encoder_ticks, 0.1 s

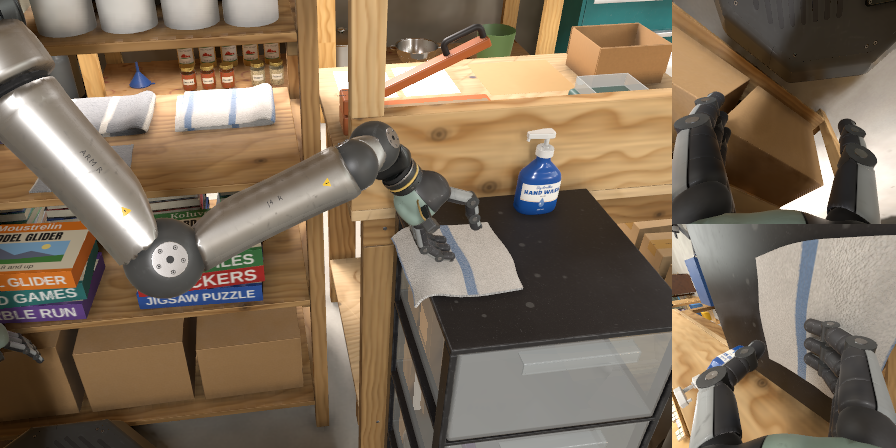R joints 5 36 18 88 -33 -64 -115, 573 -631 932, 46 -44 -77, -57 52 -64, 45, tips 0 -32 145, 23 31 147, 0 31 147, -23 31 147. L joints -20 6 -12 41 0 -15 1, 98 247 437, 9 0 -100, -97 21 -9, 126, tips 0 75 145, 23 -74 147, 0 -74 147, -23 -74 147. Torso joints 836. Camera -237 -1004 1571, 64 50 -58, 61 -79 -1
2103,2463,2253,3049,1667,1324,734,45,0,-32,145,23,31,147,0,31,147,-23,31,147,1820,2113,1908,2518,2053,1876,2060,126,0,75,145,23,-74,147,0,-74,147,-23,-74,147,836

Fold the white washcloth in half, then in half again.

1946,2525,2175,3191,1873,1364,751,45,0,-32,145,23,31,146,0,31,147,-23,31,146,1823,2112,1908,2512,2053,1878,2060,126,0,75,145,23,-74,147,0,-74,147,-23,-74,147,837
